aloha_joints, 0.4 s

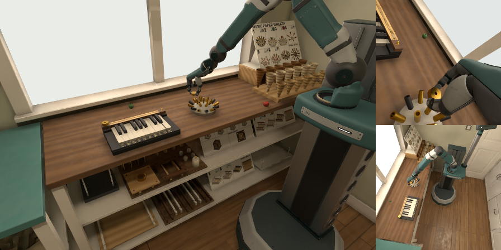R joints 64 37 106 1 1, 332 -523 113, 0 1 -100, 43 -90 0, 11, tips 15 29 124, 15 65 125, 7 45 63. Torso joints 648. Base. Camera 878 357 574, -42 -73 -54, -87 50 0
[1.118, 0.638, 1.852, 0.010, 0.010, 0.12, 0.015, 0.029, 0.124, 0.015, 0.065, 0.125, 0.007, 0.045, 0.063, 0.648, 0.000, 0.000, 0.000]

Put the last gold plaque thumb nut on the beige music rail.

[1.076, 0.694, 1.747, 0.050, 0.011, 0.00, 0.016, 0.037, 0.121, 0.017, 0.056, 0.123, 0.007, 0.045, 0.063, 0.648, 0.000, 0.000, 0.000]
